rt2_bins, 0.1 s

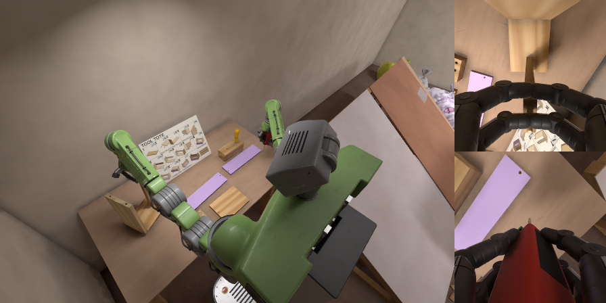R 463 -518 227, 1 -4 -100, -75 -66 1, 21, tips 19 -18 145, 18 19 146, -18 16 145, -18 -16 145. L 671 230 311, 2 -1 -100, 93 37 2, 0, tips 18 5 129, 18 -4 129, -18 -5 128, -18 6 128. Base. Camera -35 359 1158, 47 -49 -74, -70 -71 3

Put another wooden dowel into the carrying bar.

0 128 128 128 128 128 128 243 128 128 128 128 128 128 128 128 128 128 128 128 128 128 125 128 128 128 255 128 128 128 128 128 128 128 128 128 128 128 128 128 128 128
